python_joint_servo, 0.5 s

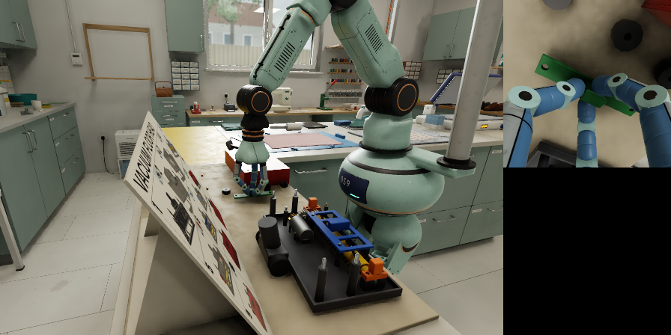R joints -5 34 108 -2 32 -173, 470 43 42, 0 -1 -100, -100 0 0, 10, tips 0 -11 145, 13 7 146, -12 6 146. Torso joints 311. Base. Camera 690 705 353, -30 -90 -33, -95 31 2
arm.servo_j([-0.096, 0.596, 1.893, -0.038, 0.563, -3.016])
arm.gripper.move(0.010)
arm.move_thumb(0.000, -0.011, 0.145)
arm.move_index(0.013, 0.007, 0.146)
arm.move_middle(-0.012, 0.006, 0.146)
torso.move(0.311)
base.move(0.000, 0.000, 0.000)

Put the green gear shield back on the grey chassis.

arm.servo_j([-0.096, 0.562, 1.893, -0.036, 0.597, -3.018])
arm.gripper.move(0.000)
arm.move_thumb(0.000, -0.002, 0.141)
arm.move_index(0.000, 0.000, 0.139)
arm.move_middle(0.001, 0.000, 0.139)
